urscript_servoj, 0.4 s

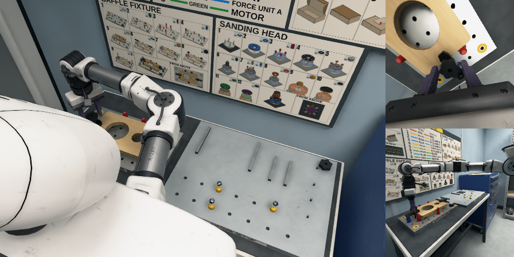R joints -7 95 -93 76 -84 88 -159, 673 431 97, 0 0 -100, -88 47 0, 48. Torso joints 556. Base. Camera 97 -208 887, 62 27 -74, 39 -92 0
servoj([-0.1194, 1.6557, -1.6254, 1.3255, -1.4746, 1.5361, -2.7778])
rq_move(144)
set_torso([0.556])
set_base([0.000, 0.000, 0.0000])

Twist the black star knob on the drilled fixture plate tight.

servoj([-0.1196, 1.6572, -1.6286, 1.3257, -1.4724, 1.5334, -2.6766])
rq_move(198)
